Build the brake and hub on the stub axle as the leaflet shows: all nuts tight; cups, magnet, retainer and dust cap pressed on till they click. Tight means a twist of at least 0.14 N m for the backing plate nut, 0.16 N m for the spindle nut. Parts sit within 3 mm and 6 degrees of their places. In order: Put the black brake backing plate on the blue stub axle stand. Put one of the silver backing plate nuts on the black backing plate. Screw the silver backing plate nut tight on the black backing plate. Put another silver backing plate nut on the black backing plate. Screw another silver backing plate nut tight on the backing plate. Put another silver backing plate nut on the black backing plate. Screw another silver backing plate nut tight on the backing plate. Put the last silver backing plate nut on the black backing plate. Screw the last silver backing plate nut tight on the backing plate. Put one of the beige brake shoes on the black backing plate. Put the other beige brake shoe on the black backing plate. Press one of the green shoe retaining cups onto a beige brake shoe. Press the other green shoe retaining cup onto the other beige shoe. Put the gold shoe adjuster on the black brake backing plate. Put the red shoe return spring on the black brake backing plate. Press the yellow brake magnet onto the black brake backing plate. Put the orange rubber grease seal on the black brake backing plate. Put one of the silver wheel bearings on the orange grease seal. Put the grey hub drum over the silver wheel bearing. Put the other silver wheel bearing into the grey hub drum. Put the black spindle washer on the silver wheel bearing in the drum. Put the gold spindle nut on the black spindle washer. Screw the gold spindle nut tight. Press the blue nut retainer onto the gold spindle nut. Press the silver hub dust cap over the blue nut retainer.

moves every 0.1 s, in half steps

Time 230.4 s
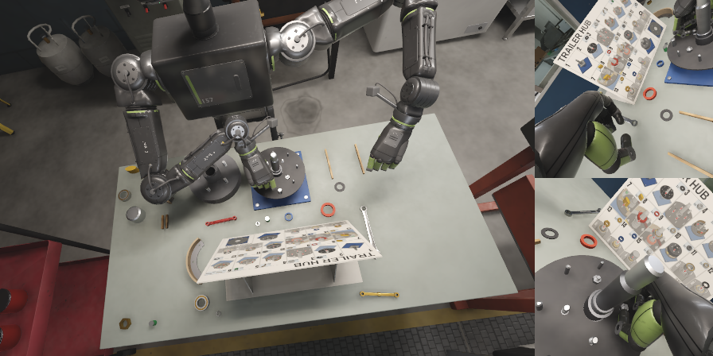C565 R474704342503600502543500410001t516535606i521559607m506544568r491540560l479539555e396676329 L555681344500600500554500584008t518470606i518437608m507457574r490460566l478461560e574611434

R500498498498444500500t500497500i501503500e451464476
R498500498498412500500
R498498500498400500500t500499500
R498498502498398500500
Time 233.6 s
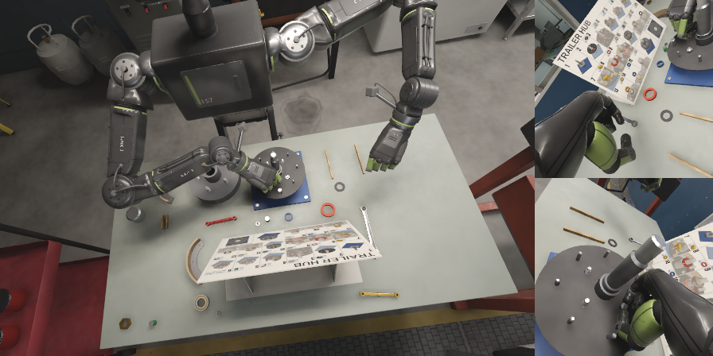C565 R474704341501600503590500456001t518536605i518560607m507543571r490540563l479540557e378661321 L555681344500600500554500584008t518470606i518437608m507457574r490460566l478461560e574611434

R500498502502604498500t502514493i503487493m500500497r500500497l501500497
R500498502502604500500t502513494i502489494m500500497r500500497l500500498
R500498502500588500500t501508496i501493496m500500499r500500499
R500498502498548500500t500501499i498499499m500500501r500500501l500500501
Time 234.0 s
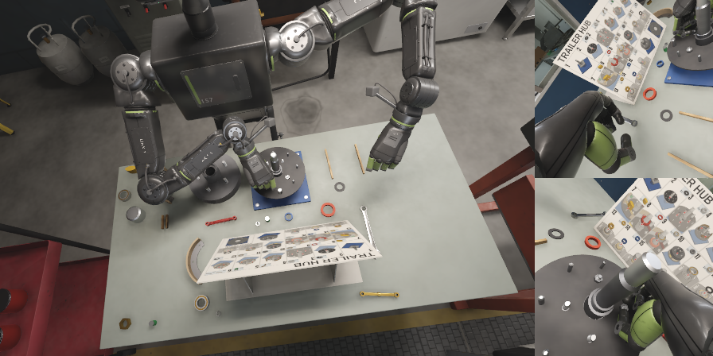C565 R474704342503600502544500410001t516535606i519559607m507543569r491540561l479540555e394675329 L555681344500600500554500584008t518470606i518437608m507457574r490460566l478461560e574611434

R500498500498498502500t500498500i499502500m500500502e505492495
R500500500498448502500t500497501i499503500e457464474
R498500498498414500500
R496500499498400500500t500499500
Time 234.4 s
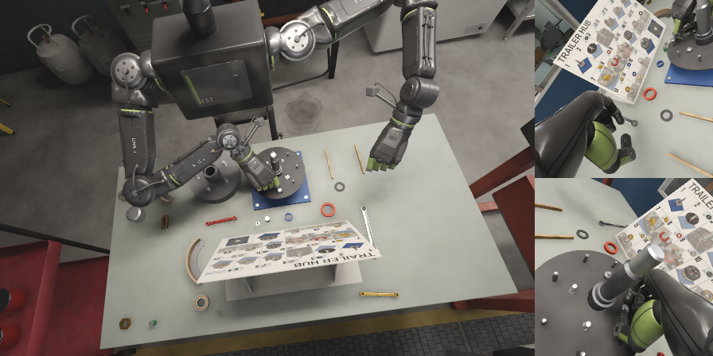C565 R474704341502600502577500436005t517533607i518562607m507543570r491540562l479540556e387670325 L555681344500600500554500584008t518470606i518437608m507457574r490460566l478461560e574611434

R498498502498398500500
R496500499498398500500t498499499
R494500497498416498500t498500500m500500504r500500504l500499504
R497496496501452496500t500506498i501495499m500500502r499501503l500500502
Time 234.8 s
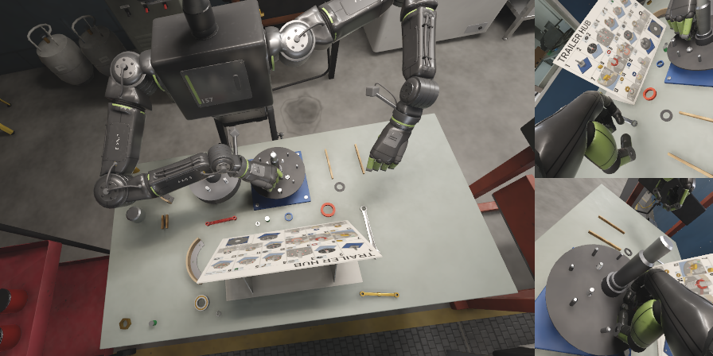C565 R474704341500600502600500496004t517533606i518562607m507543572r491540564l479539558e377656319 L555681344500600500554500584008t518470606i518437608m507457574r490460566l478461560e574611434

R498498500502498498500t502513494i502489495m500500499r499501499l500500499
R500498502502548500500t502519490i503484491m500500497r500500497
R499498504502584500500t502515492i502488493m500500497r500500497l501501497
R499498504502598498500t502513494i501490495m500500497r500500497l501501498e547566524
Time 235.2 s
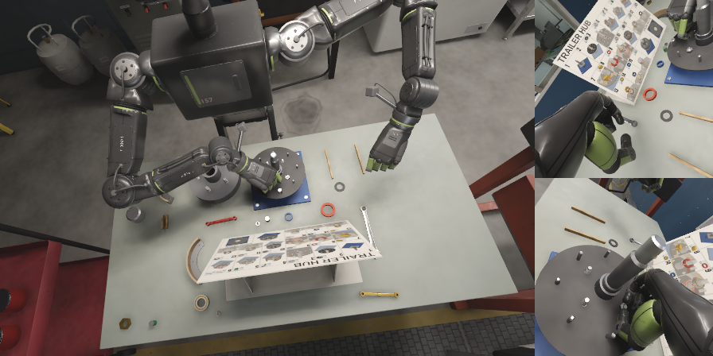C565 R474704341501600503591501458001t517536606i518560607m507543569r490540562l479540555e378661322 L555681344500600500554500584008t518470606i518437608m507457574r490460566l478461560e574611434

R500498502502602498500t502512494m500500497l501501498
R500498502500604500500t502510494i502491495m500500497r500501497l500500498
R500498502500594500500t501507496i501494497m500500499r500500499l500500499e589552530
R500498500500552500500t500502499i500499499m500500501r500500501l500500501
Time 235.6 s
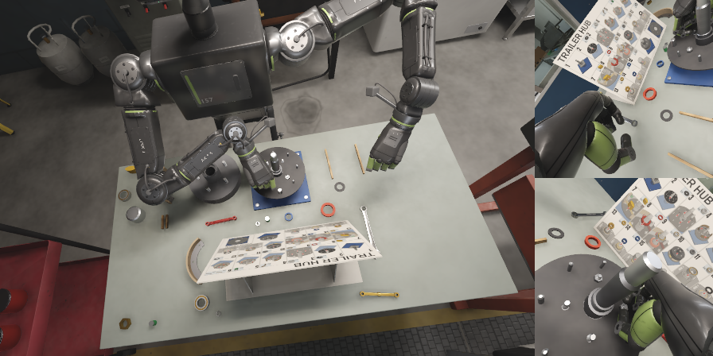C565 R474704341503600501544500410001t516536606i518560607m507543567r490541559l479540553e394674328 L555681344500600500554500584008t518470606i518437608m507457574r490460566l478461560e574611434

R500498500500502500500t500499500i500502500m500500502
R500500500498452500500t500497501i499504500
R498500498498416500500i499503500
R498500498498400500500
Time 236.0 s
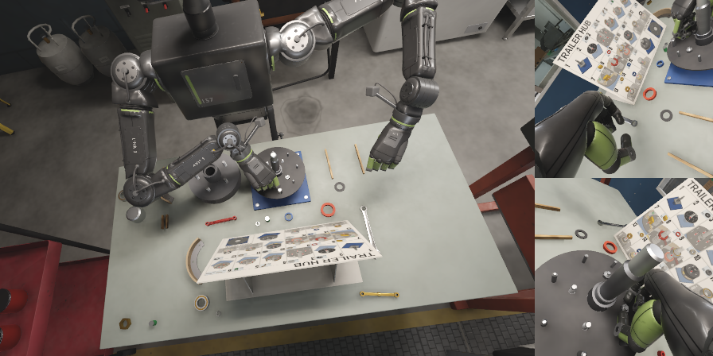C565 R474704341502600502576500435005t517533607i518563607m507543568r490541561l479540555e387670325 L555681344500600500554500584008t518470606i518437608m507457574r490460566l478461560e574611434

R498498500498398500500t500499500e433428469
R496500501498398500500
R494500499498412498500t499500499i500501501m499500506r500500505l500499505
R498498498499448496500t501507497i501495499m500500504r500500504l500499504
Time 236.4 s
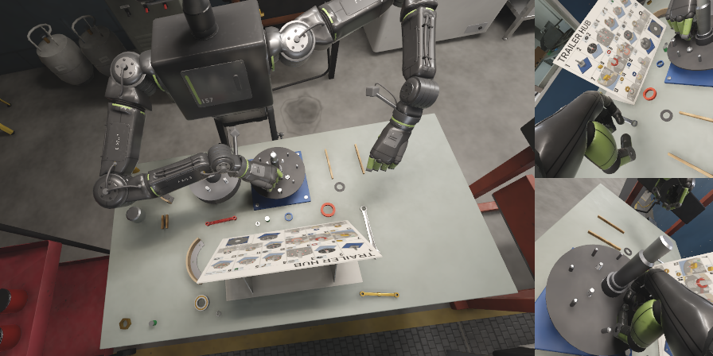C565 R474704341500600502600500496005t517533606i518563607m506543572r490540563l478540557e377655319 L555681344500600500554500584008t518470606i518437608m507457574r490460566l478461560e574611434

R500498500500492498500t502515493i502489495m500501501r500500501l500500501
R498498502502542500500t502520489i503483490m500500497r500500497l501500497
R500496502502580498500t502517490i503487492m500500497l501501497
R499496504502600498500t501513493i501489494m500500497r500500497l501501498
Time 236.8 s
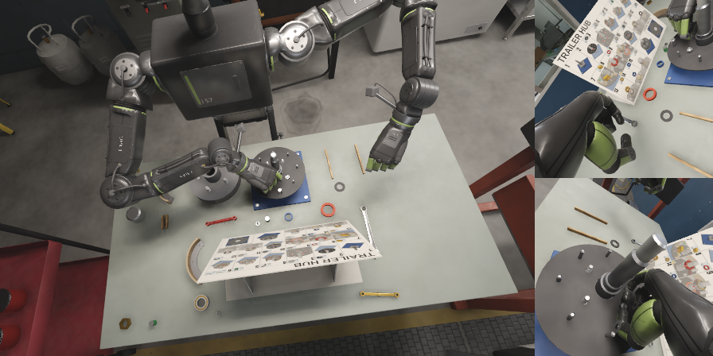C565 R474704341501600503592500460000t518536606i523559607m506543569r490540562l479540556e378660321 L555681344500600500554500584008t518470606i518437608m507457574r490460566l478461560e574611434

R502496502502604498500m500500497r500500497l500501498e571566525
R502498502502604500500t502511493i498491495m500500497l500500498
R498498500500596500500t502508496i501494497l500500499
R498498500500558500500t500503499i501498499m500500501r500500501l500500501
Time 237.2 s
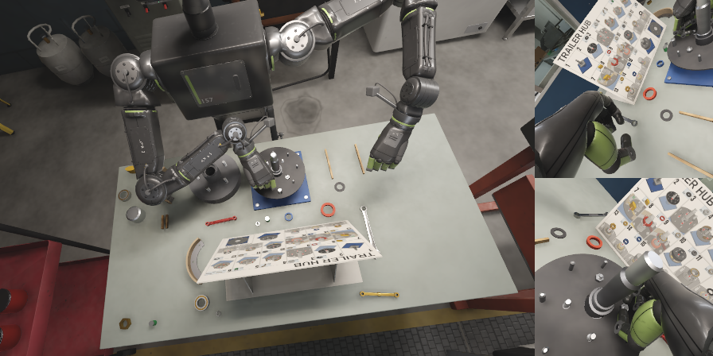C565 R474704342503600502545500411001t517536606i518560607m506543566r490540559l479541554e393674328 L555681344500600500554500584008t518470606i518437608m507457574r490460566l478461560e574611434

R498498500498510500500t499499500i501501500m500500502
R500498498498458500500t500497500i501503500e465470477
R500498498498418500500t500498500
R498498500498402500500
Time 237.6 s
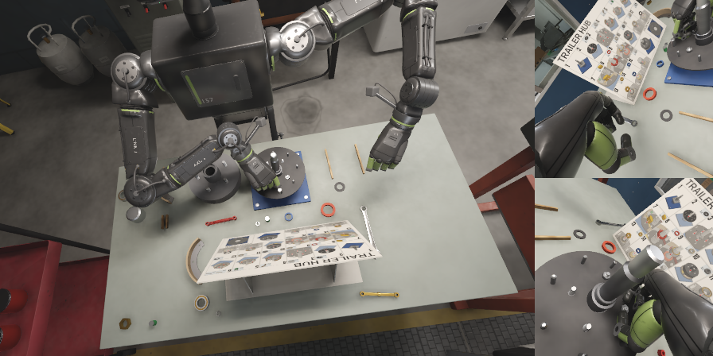C565 R474704341502600502575500434004t517533607i519562607m506543568r490540560l478541555e388670325 L555681344500600500554500584008t518470606i518437608m507457574r490460566l478461560e574611434

R498500502498398500500
R498500500498398500500
R494500497498410498500e469424474
R497498496499446496500t497499500
